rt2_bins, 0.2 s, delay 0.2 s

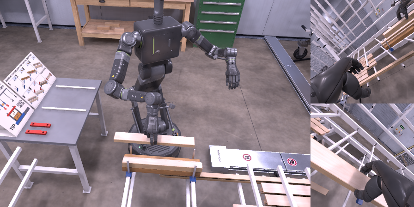R 582 -296 272, 0 0 -100, 87 -50 0, 50, tips 15 14 124, 24 79 125, 7 79 125, -11 43 56, -22 42 51. L 436 312 349, 31 -14 -94, -84 42 -34, 60, tips 15 -9 124, 21 -84 125, 4 -84 125, -12 -85 122, -27 -87 109. Base. Camera 1327 -668 1261, -67 34 -66, 43 90 2

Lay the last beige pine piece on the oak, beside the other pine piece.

0 128 128 128 128 128 128 161 128 128 128 128 128 128 128 128 128 128 128 128 128 128 128 128 128 128 128 128 128 97 128 128 128 128 128 128 128 128 128 128 128 128 128 128 128 147 126 128
